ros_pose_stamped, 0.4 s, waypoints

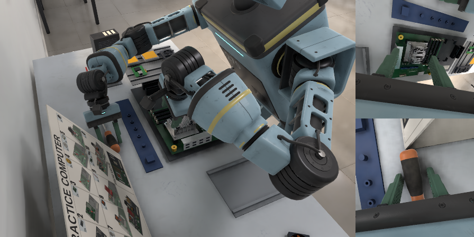R 599 8 16, -3 47 -88, 100 6 0, 46. L 440 156 201, 1 -40 -92, 1 -92 40, 58. Base. Camera 659 735 732, -29 -69 -66, -92 40 -2
right_pose: {position: {x: 0.5987, y: 0.0079, z: 0.0161}, orientation: {x: -0.664, y: -0.706, z: -0.166, w: 0.179}}
right_gripper: {position: 0.0457}
left_pose: {position: {x: 0.4399, y: 0.1557, z: 0.2012}, orientation: {x: 0.979, y: 0.004, z: 0.003, w: 0.202}}
left_gripper: {position: 0.0578}
base: {forward: 0.0000, left: 0.0000, turn_left: 0.000}

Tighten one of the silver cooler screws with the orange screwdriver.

right_pose: {position: {x: 0.5960, y: 0.0085, z: 0.0169}, orientation: {x: -0.663, y: -0.708, z: -0.166, w: 0.176}}
left_pose: {position: {x: 0.4398, y: 0.1557, z: 0.2009}, orientation: {x: 0.980, y: 0.003, z: 0.005, w: 0.199}}
base: {forward: -0.0006, left: 0.0000, turn_left: 0.000}
